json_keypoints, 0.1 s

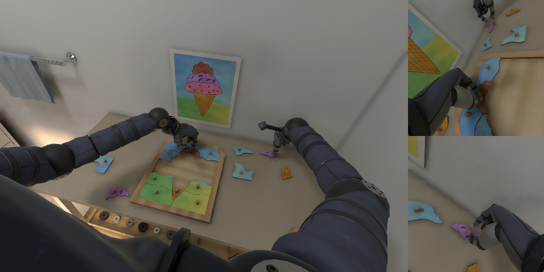R 711 -338 48, -1 0 -100, 100 0 -1, 11, tips 15 28 124, 15 66 125, 7 44 74, -10 40 66, -22 39 59. L 621 11 36, 2 -2 -100, -74 68 -3, 0, tips 15 -37 125, 16 -58 126, 7 -45 63, -10 -43 56, -22 -42 51. Base. Camera 62 -170 656, 71 16 -68, 25 -97 4
{"right": {"points": [711.8, -337.0, 168.3, 695.6, -337.5, 48.3, 726.9, -337.7, 48.2], "thumb": [15.1, 28.3, 124.2], "index": [15.4, 65.7, 125.1], "middle": [6.7, 43.5, 73.8], "ring": [-9.8, 39.9, 66.2], "little": [-21.7, 39.5, 59.4]}, "left": {"points": [618.8, 13.6, 156.1, 613.9, 18.3, 35.9, 628.9, 4.6, 36.5], "thumb": [15.3, -36.6, 125.1], "index": [16.1, -58.5, 126.1], "middle": [6.6, -45.2, 63.1], "ring": [-10.1, -43.2, 55.6], "little": [-21.8, -41.6, 50.7]}, "base": [0.0, 0.0, 0.000]}

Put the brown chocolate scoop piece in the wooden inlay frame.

{"right": {"points": [711.8, -336.9, 168.3, 695.7, -337.4, 48.4, 726.8, -337.6, 48.2], "thumb": [15.2, 28.9, 124.3], "index": [15.3, 65.5, 125.0], "middle": [6.6, 42.8, 73.4], "ring": [-9.9, 39.8, 66.2], "little": [-21.6, 39.5, 59.5]}, "left": {"points": [618.9, 13.5, 151.9, 614.2, 18.1, 31.7, 628.9, 4.6, 32.3], "thumb": [16.8, -47.7, 121.8], "index": [17.7, -47.5, 122.6], "ring": [-10.2, -43.5, 55.3], "little": [-21.4, -41.6, 50.7]}}
